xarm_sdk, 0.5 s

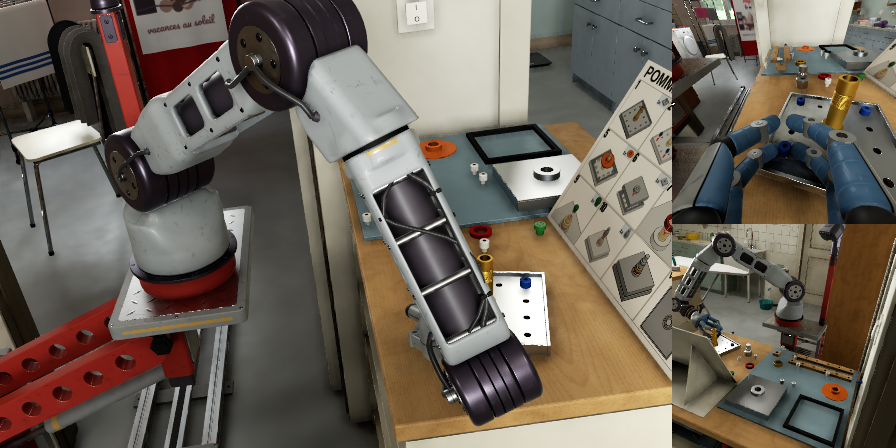R 661 -231 42, -1 93 -37, 100 1 0, 6, tips 18 -11 146, 18 10 146, -18 15 147, -18 -15 146. Base. Camera 519 -952 600, 2 87 -48, 99 -8 -11
arm.set_servo_cartesian([660.7, -230.6, 42.5, -180.0, -68.0, 90.3])
arm.set_gripper_position(37)
arm.move_thumb(18.4, -11.2, 146.1)
arm.move_index(18.4, 10.3, 146.0)
arm.move_middle(-18.4, 15.4, 146.6)
arm.move_ring(-18.4, -14.8, 146.0)
base.move(0.0, 0.0, 0.0)

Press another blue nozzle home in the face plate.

arm.set_servo_cartesian([661.3, -230.2, 62.5, -180.4, -68.0, 90.7])
arm.set_gripper_position(147)
arm.move_thumb(18.3, -19.4, 147.0)
arm.move_index(18.4, 18.6, 146.7)
arm.move_middle(-18.4, 18.8, 146.6)
arm.move_ring(-18.4, -18.4, 146.3)
base.move(0.1, 0.1, 0.0)
